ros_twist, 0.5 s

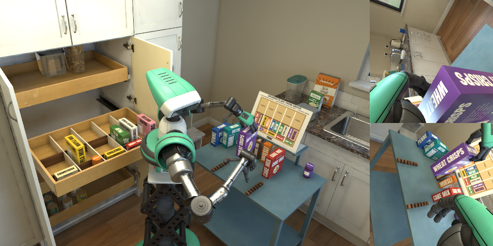R 390 -171 1142, 21 -4 -98, 16 99 -1, 61, tips 15 9 124, 23 85 126, 6 85 126, -10 40 66, -21 39 59. L 479 203 1192, 33 39 -86, -76 65 0, 46, tips 16 -17 124, 24 -78 125, 7 -78 125, -10 -43 56, -22 -42 51. Base. Camera -21 -1367 2153, 6 86 -50, 100 -4 4

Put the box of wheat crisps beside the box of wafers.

right_twist: {linear: {x: 0.000, y: 0.000, z: 0.000}, angular: {x: 0.00, y: 0.00, z: 0.00}}
right_gripper: {position: 0.061}
right_thumb: {thumb_x: 0.000, thumb_y: 0.000, thumb_z: 0.000}
right_index: {index_x: 0.000, index_y: 0.000, index_z: 0.000}
right_middle: {middle_x: 0.000, middle_y: 0.000, middle_z: 0.000}
right_ring: {ring_x: 0.000, ring_y: 0.000, ring_z: 0.000}
right_little: {little_x: 0.000, little_y: 0.000, little_z: 0.000}
left_twist: {linear: {x: 0.000, y: 0.000, z: 0.000}, angular: {x: 0.00, y: 0.00, z: 0.00}}
left_gripper: {position: 0.031}
left_thumb: {thumb_x: 0.000, thumb_y: 0.000, thumb_z: 0.000}
left_index: {index_x: 0.000, index_y: 0.000, index_z: 0.000}
left_middle: {middle_x: 0.000, middle_y: 0.000, middle_z: 0.000}
left_ring: {ring_x: 0.000, ring_y: 0.000, ring_z: 0.000}
left_little: {little_x: 0.000, little_y: 0.000, little_z: 0.000}
cmd_vel: {linear: {x: -0.016, y: -0.171}, angular: {z: 0.583}}
